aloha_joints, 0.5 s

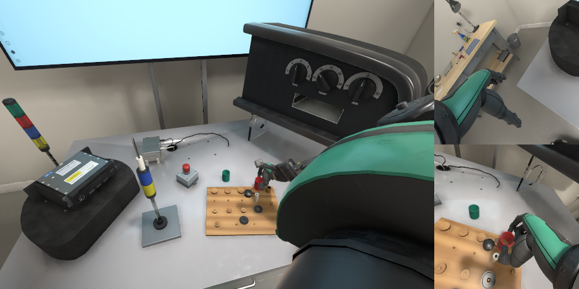R joints 31 86 -85 88 -5 -18 143, 355 -558 853, 22 21 -95, 67 -74 -1, 19, tips 17 24 106, 17 70 108, 6 45 65, -10 41 58, -22 41 52. L joints 6 14 -5 119 -9 -96 39, 449 280 1018, -1 0 -100, -82 -57 1, 96, tips 15 12 123, 21 -106 124, 4 -106 125, -13 -107 122, -28 -104 102. Torso joints 415. Base. Head -42 38. Camera 67 -58 1487, 58 -53 -62, -67 -74 0
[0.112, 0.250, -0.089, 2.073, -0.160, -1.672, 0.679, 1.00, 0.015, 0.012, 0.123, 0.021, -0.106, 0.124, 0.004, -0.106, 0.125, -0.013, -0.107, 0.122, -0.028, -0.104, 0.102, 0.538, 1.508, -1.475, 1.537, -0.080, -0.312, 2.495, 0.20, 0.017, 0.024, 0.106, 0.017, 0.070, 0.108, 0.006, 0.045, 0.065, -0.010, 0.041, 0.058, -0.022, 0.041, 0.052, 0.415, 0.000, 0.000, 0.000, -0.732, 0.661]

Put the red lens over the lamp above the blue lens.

[0.112, 0.250, -0.089, 2.073, -0.160, -1.672, 0.679, 1.00, 0.015, 0.012, 0.123, 0.021, -0.106, 0.124, 0.004, -0.106, 0.125, -0.013, -0.107, 0.122, -0.028, -0.104, 0.102, 0.659, 1.649, -1.332, 1.933, 0.431, -0.543, 1.921, 0.04, 0.017, 0.027, 0.105, 0.017, 0.067, 0.107, 0.006, 0.045, 0.065, -0.011, 0.042, 0.057, -0.021, 0.041, 0.052, 0.415, 0.000, 0.000, 0.000, -0.732, 0.661]
